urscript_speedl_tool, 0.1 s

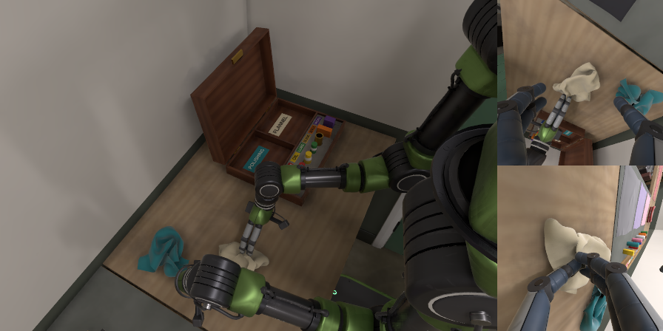R -35 935 418, -36 68 -64, -28 -74 -62, 0, tips 0 -7 147, 12 1 146, -12 5 149. L -111 819 282, 16 94 29, -99 14 9, 100, tips 0 59 145, 12 -58 147, -12 -58 147. Base. Camera 983, -3 79 61, 100 3 0

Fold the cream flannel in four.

speedl(in_tool([-0.004, 0.042, -0.049, 0.16, -0.07, -0.16]), a=5) # right
rq_move(255) # right
set_thumb([0.000, 0.000, 0.000]) # right
set_index([0.000, 0.000, 0.000]) # right
set_middle([0.000, 0.000, 0.000]) # right
speedl(in_tool([0.000, 0.000, 0.000, 0.00, 0.00, 0.00]), a=5) # left
rq_move(54) # left
set_thumb([0.000, 0.000, 0.000]) # left
set_index([0.000, 0.000, 0.000]) # left
set_middle([0.000, 0.000, 0.000]) # left
set_base([0.000, 0.000, 0.00])
